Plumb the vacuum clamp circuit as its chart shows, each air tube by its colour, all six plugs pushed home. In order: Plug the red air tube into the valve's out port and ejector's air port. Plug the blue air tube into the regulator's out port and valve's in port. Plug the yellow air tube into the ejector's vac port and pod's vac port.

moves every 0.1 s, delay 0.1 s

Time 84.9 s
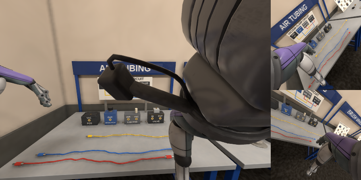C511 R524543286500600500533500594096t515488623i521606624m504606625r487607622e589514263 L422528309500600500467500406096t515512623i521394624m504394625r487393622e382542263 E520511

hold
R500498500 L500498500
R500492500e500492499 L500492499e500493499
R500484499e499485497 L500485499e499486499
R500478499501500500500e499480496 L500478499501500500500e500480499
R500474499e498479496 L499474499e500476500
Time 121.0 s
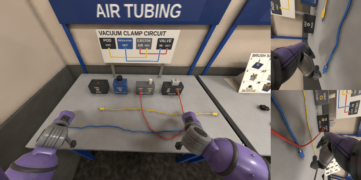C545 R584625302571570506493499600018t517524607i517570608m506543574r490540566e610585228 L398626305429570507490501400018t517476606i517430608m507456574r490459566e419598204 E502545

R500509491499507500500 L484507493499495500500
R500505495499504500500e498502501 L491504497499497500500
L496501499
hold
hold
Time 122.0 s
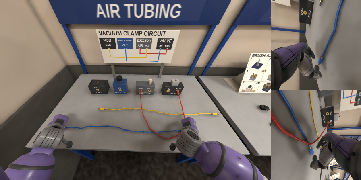C545 R584633299570571498502501600018t517524607i517570608m506543574r490540566e607588228 L392632304429570502497499400018t517476606i517430608m507456574r490459566e420598204 E502545

R499512501 L500512501
R499509500 L500509500
L500505500
hold
hold
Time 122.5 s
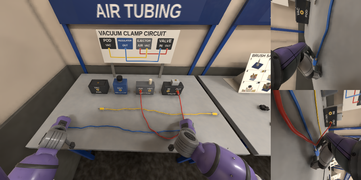C545 R584637300570571499502500600018t517524607i517570608m506543574r490540566e606589227 L392637304429570503496500400018t517476606i517430608m507456574r490459566e422599204 E502545

Rt500501500 L501501500
Rt500503500i500497500 L502501500t500497500i500503500
Rt501505500i501495500 Lt501495500i501505500
Ri501495500 Li501505500
Ri501495500 L500501500i501505500
Ri500495500 Li500505500
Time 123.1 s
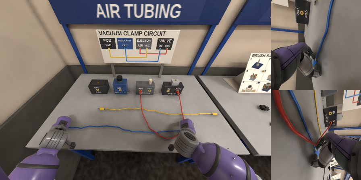C545 R584637300570571499502500600011t517528607i518566608m506543574r490540566e606589227 L392637304429570503496501400011t517472606i518435608m507456574r490459566e422599204 E502545

Rt500502500i500495500 Lt500498500i500505500
Rt500503500i500495500 Lt500497500i501505500
Rt500503500i501495500 Lt500497500i501505500
Rt500503500i501495500 Lt500496500i500505500
Rt501503498i501496498 Lt501497499i501504498
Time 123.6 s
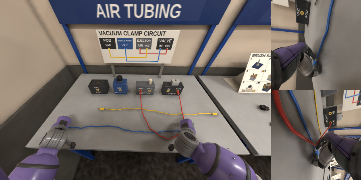C545 R584636300570571499502500600005t517532607i518560608m506543574r490540566e606589227 L392636304429570503496501400005t517469606i518441608m507456574r490459566e422599204 E502545

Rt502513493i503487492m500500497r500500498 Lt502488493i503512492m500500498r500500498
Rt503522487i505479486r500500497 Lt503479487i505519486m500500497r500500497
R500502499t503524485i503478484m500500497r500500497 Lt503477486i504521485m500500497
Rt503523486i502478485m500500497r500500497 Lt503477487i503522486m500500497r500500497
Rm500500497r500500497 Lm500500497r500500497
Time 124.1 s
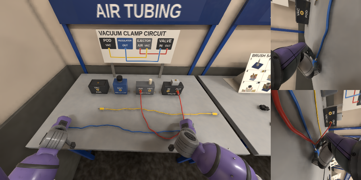C545 R584636299570571499502500600002t518534606i519558607m506544570r490540562e606589227 L392636304429570503496501400002t518466605i518442607m507456570r491459562e422599204 E502545

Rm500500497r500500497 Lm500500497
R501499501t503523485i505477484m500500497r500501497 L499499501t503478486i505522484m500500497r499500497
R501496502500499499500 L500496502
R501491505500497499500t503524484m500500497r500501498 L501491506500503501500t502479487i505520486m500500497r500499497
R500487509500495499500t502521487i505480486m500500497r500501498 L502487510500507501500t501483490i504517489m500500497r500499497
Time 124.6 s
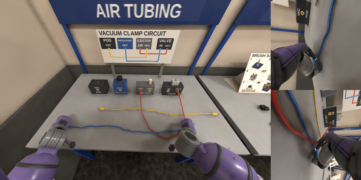C545 R584634300570571500500500600001t519535606i518557608m507544566r490541558e607588227 L393634305429570504494500400001t519466606i518443608m507456566r490459558e421599205 E502545

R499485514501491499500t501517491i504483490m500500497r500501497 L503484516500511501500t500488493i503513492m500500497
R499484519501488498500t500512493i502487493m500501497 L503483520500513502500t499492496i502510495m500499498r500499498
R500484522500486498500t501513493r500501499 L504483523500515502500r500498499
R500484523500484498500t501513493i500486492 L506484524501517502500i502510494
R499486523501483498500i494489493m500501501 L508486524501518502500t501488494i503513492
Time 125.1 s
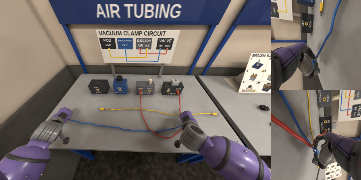C545 R583627310571569515479500598000t517535606i527556608m507545562r490543555e611583231 L394626316429568520472500404002t518465606i518443608m507455562r490457555e411594209 E502545

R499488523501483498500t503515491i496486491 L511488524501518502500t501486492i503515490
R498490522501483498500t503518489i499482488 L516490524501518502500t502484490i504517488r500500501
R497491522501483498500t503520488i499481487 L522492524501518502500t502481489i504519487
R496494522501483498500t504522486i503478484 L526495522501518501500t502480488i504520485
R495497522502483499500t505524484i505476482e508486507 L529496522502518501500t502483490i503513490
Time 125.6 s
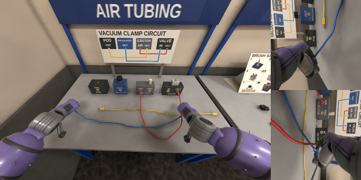C545 R582620325565565541447500585002t517535606i519557609m507545563r490543555e617573235 L405620331439564547439499421000t518461603i520450604m507455561r490456556e397584220 E502545

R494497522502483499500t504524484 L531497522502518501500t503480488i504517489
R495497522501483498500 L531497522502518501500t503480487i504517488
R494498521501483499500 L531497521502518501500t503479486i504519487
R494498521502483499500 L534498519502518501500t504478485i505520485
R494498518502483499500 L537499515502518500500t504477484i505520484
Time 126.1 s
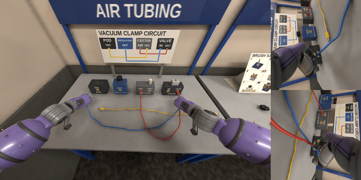C545 R578619336552562559425500566002t517535606i518557609m507545563r490543555e620569238 L422618342454561565418500443000t518460605i520450607m507455562r490456556e393579230 E502545

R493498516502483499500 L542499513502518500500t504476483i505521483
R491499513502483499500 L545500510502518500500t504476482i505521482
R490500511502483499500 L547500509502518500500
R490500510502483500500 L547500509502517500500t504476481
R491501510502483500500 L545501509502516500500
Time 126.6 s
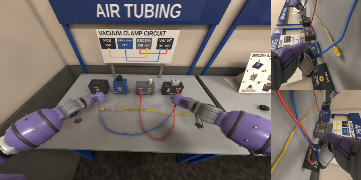C545 R572618345529557577406500535002t517535606i518557609m507545563r490543555e621563244 L449618350480557580403500476000t518459606i520450608m507455562r490456556e394577247 E502545

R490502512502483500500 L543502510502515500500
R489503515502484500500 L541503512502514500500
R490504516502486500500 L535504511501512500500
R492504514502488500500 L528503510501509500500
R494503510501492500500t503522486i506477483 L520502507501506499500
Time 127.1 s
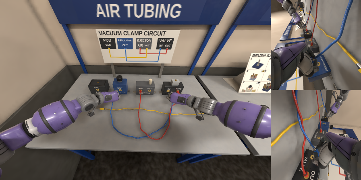C545 R566620353506554584400500507002t517535606i518557609m507545563r490543555e619555257 L470620356499554584400500499000t518459606i520450608m507455562r490456556e400575262 E502545

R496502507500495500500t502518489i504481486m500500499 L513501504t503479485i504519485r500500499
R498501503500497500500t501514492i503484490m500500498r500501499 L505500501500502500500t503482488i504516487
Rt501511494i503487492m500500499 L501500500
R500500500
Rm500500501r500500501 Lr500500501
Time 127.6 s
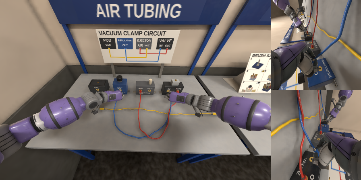C545 R564620355502553585400500502002t517534606i518557609m507545561r490544554e618553260 L474620357502553584400500503000t518459607i519450608m507455562r490457555e401574265 E502545

hold
L500500500
Lt503483488i504516488
Rt501510495i503488493r500499500 L500504497497500500500t502484489i503515489
Ri502489494 L500509494494500500500t502485490i503514490
Rt501509496 L500514491492499500500t502485491i503513491
Ri498490494 L500518488490500500500t502486491
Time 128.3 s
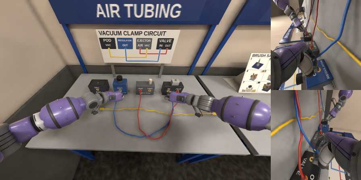C545 R564620355502553585400500502002t516534606i523557609m507545562r490543555e618553260 L474622356502557582400500503000t518459607i520450608m507455562r490456556e401574266 E502545

L500520487489500500500
Ri502490494 L500519488490500501500
Rt501509496 L501517490493500500500t502487492i503512492
L500514494497500500500
L500511496
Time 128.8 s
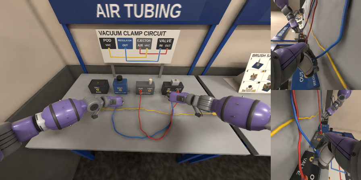C545 R564620355502553585400500502003t517534606i518557609m507545562r490543555e618553260 L474633349502571571400500502000t518460607i519450608m507455562r490456556e401574267 E502545

L500507498i503511492m500500501
Lt501495498i501503496m500500502r500501502
L500501500t499509500i498487499m500501504r500503506
Lt497519501i497478500m499501510r500501506
Lt498521500i497476500m500501507r500502507
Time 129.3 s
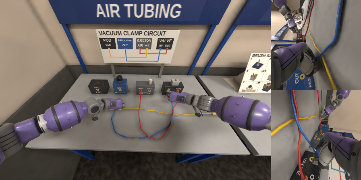C545 R564620355502553585400500502003t516534607i518557609m507545562r490543555e618553260 L474636348502571571400500502000t517461606i519447607m507455564r490458559e402574266 E502545

Lt500513500m500500507r500501505
Lt501506499i500495500m500500504
hold
Li500501500
hold
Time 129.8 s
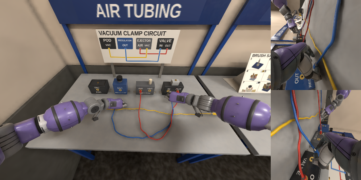C545 R564620355502553585400500502003t516534607i518557609m507545562r490543555e618553260 L474636348502571571400500502027t516482606i517424607m506457574r490460566e402574266 E502545

hold
hold
hold
hold
L499500501500503500500t500499500i500501500
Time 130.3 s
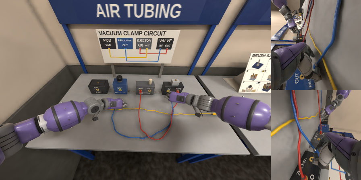C545 R564620355502553585400500502003t516534607i518557609m507545562r490543555e618553260 L474636348502571571400500502027t517482606i516424607m506456574r490460566e402574266 E502545

L497501502500506500500t500495500i501505499m500500498r500500498e498487510
L495502504500508500500t500496500i500504500m500500499r501500500e499488510
L494502505499510501500t500497499i500504499r500500499e501496506
L495501505500510501500t500502500i500501501m500500501r500500501e504505501
L497500504500509499500t500499501i500502501e505508499
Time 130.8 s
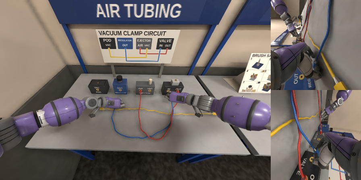C545 R564620355502553585400500502003t516534607i518557609m507545562r490543555e618553260 L472636350512571569402499518020t516478606i517429607m506456574r490460565e402571270 E502545

L498500503500507499500
Lt500497499i500503499
L500501500t501491497i501509496m500500497r500500497
hold
Lt500501501i499497502m500500501r500500501
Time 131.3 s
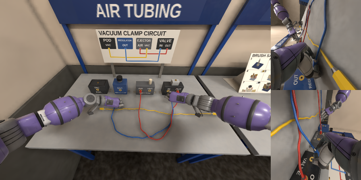C545 R564620355502553585400500502003t516534607i518557609m507545562r490543555e618553260 L472637351517571568403500524009t517471604i518437605m506456572r490460564e403573270 E502545

Lt500505502i499493503
hold
Lt501500501i500501501
Lt501496501i500504501
Li500505500
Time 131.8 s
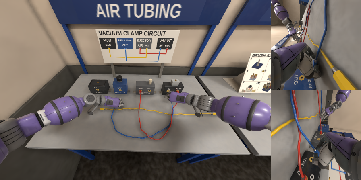C545 R564620355502553585400500502003t516534607i518557609m507545562r490543555e618553260 L472636351517571569403500524014t517473606i517433608m506457574r490460566e403573270 E502545

Lt501496500i501505500
Li501505500
Lt501498500i501505500
Lt500498500i500505500
Lt500497500i500505500
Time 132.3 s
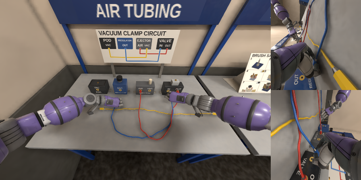C545 R564620355502553585400500502003t516534607i518557609m507545562r490543555e618553260 L472636351517571569403500524007t517469607i518439608m506457574r490460566e403573270 E502545

Lt500499499i500502499
Lt501493496i501507496m500500498r500500498
Lt502487493i503513492m500500497r500500497
Lt502485492i503515491m500500497r500500497
Lt502485493i502516491m500500497r500500497
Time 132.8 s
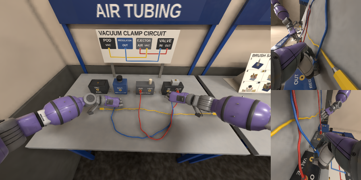C545 R564620355502553585400500502003t516534607i518557609m507545562r490543555e618553260 L472636351517571569403500524003t518467605i521442607m506456572r490460564e403573270 E502545

Lt502485493m500500497r500500497
Lm500500497r500500497
Lm500500497r500500497
L500499500
L500496501m500500497r500499498
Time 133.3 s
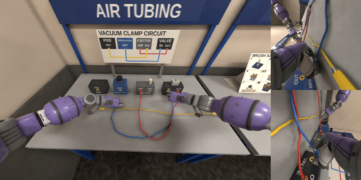C545 R564620355502553585400500502003t516534607i518557609m507545562r490543555e618553260 L471636351517571568403500524002t518466606i519442607m506456567r490460559e403572270 E502545

L500490501501499500500t501486493i502514492m500500497r500499498
L500484501502499500500t500491495i501510494m500500497r500499498
L500478501503498500500t500494497i501507496m500499498r500499498
L500475500503496499500r500499499
L501476499505495499500m500499499r500498499
